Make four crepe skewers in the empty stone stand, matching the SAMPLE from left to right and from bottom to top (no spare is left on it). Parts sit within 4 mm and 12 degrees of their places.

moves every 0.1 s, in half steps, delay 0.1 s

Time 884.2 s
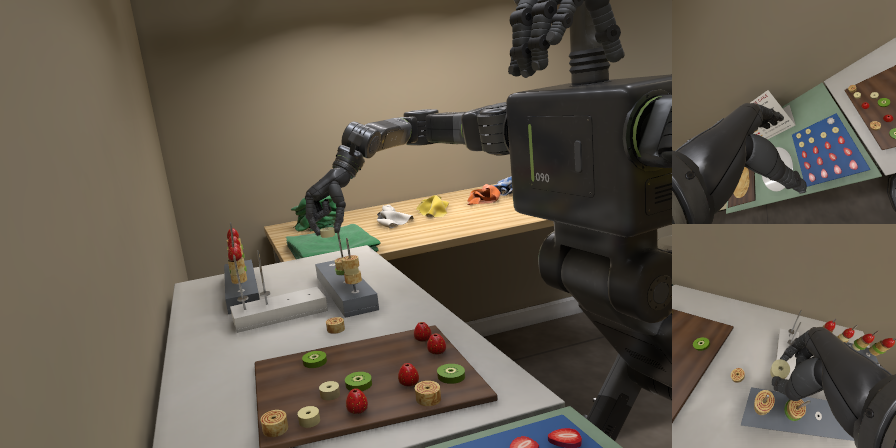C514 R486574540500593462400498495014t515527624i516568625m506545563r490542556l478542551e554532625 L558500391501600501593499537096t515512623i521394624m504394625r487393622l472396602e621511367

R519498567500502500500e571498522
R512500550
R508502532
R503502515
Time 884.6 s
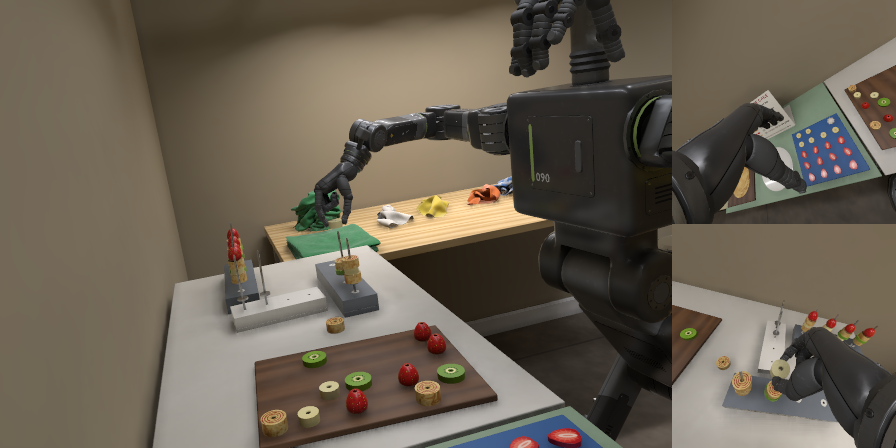C514 R491573556499593462400497496014t515527624i516568625m506545563r490542556l478542551e570531630 L558500391501600501593499537096t515512623i521394624m504394625r487393622l472396602e621511367

hold
hold
hold
hold
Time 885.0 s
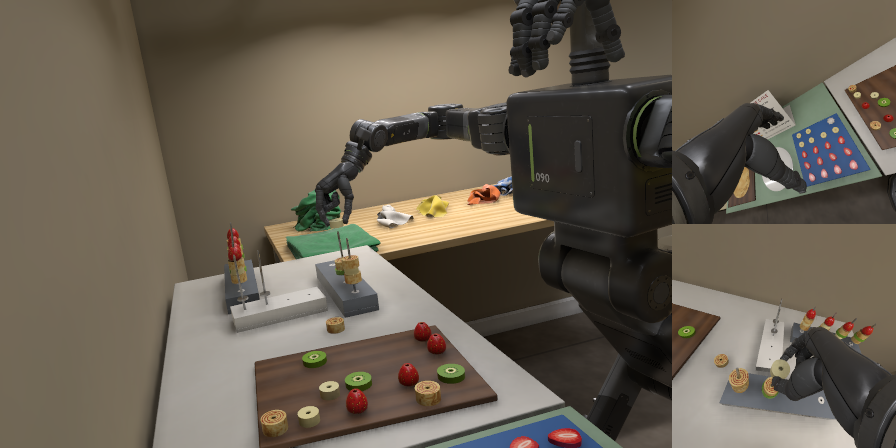C514 R491573557499593463400498496014t515527624i516568625m506545563r490542556l478542551e572531631 L558500391501600501593499537096t515512623i521394624m504394625r487393622l472396602e621511368

R497500498
R498500496
R498500496
hold
hold
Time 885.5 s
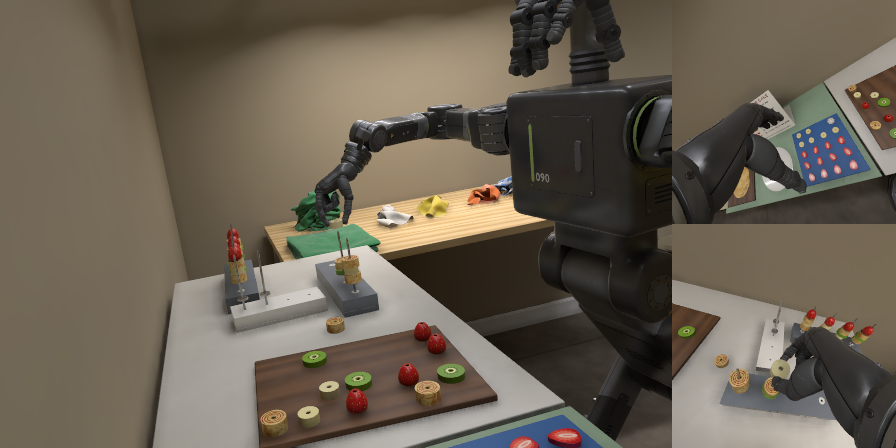C514 R491574557499593463400498496014t515527624i516568625m506545563r490542556l478542551e571531630 L558500391501600501593499537096t515512623i521394624m504394625r487393622l472396602e621511368

hold
R500502500
R501504498
R501508498
R501510498
